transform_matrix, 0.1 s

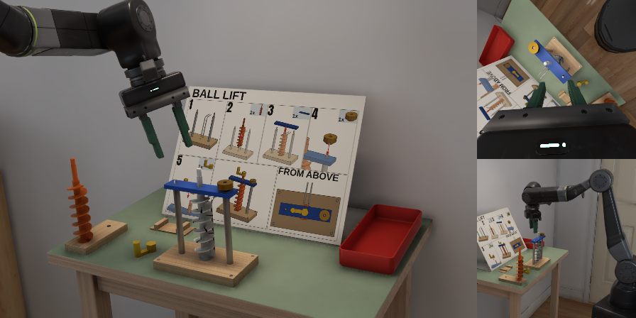R 596 73 227, 14 -24 -96, -88 42 -23, 44. Camera -67 -748 531, 68 67 -31, 69 -72 -5
matrix: -0.457 -0.878 0.141 0.596 -0.877 0.419 -0.235 0.073 0.148 -0.231 -0.962 0.227; gripper: 0.044

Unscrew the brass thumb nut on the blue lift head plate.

matrix: -0.649 -0.756 0.081 0.603 -0.755 0.628 -0.189 0.040 0.092 -0.184 -0.979 0.228
